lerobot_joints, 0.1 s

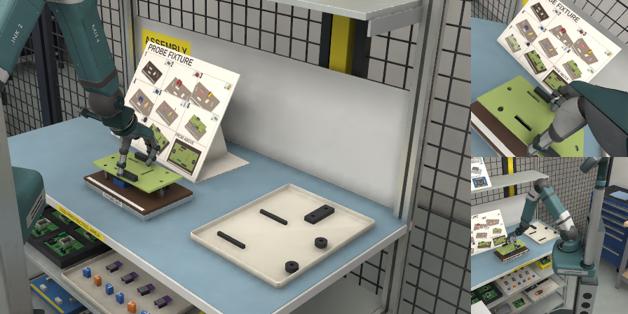R joints 29 33 129 -19 12, 488 -216 933, 7 10 -99, 78 -63 -1, 81, tips 14 -5 125, 22 103 124, 4 78 124. Torso joints 718. Base. Camera -906 -447 1608, 91 -1 -42, 0 -100 1
{"j1.pos": 29.4, "j2.pos": 33.2, "j3.pos": 128.7, "j4.pos": -18.7, "j5.pos": 11.9, "grip.pos": 84, "thumb_x.pos": 13.9, "thumb_y.pos": -5.5, "thumb_z.pos": 124.8, "index_x.pos": 22.5, "index_y.pos": 103.2, "index_z.pos": 123.6, "middle_x.pos": 4.3, "middle_y.pos": 77.6, "middle_z.pos": 124.4, "t1.pos": 718.1, "forward.pos": 0.0, "left.pos": 0.0, "turn_left.pos": 0.0}

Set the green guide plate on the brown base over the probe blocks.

{"j1.pos": 29.4, "j2.pos": 34.2, "j3.pos": 128.3, "j4.pos": -19.4, "j5.pos": 11.9, "grip.pos": 69, "thumb_x.pos": 17.7, "thumb_y.pos": 36.4, "thumb_z.pos": 124.9, "index_x.pos": 20.2, "index_y.pos": 58.3, "index_z.pos": 122.5, "middle_x.pos": 4.3, "middle_y.pos": 77.8, "middle_z.pos": 124.0, "t1.pos": 718.1, "forward.pos": 0.0, "left.pos": 0.0, "turn_left.pos": 0.0}
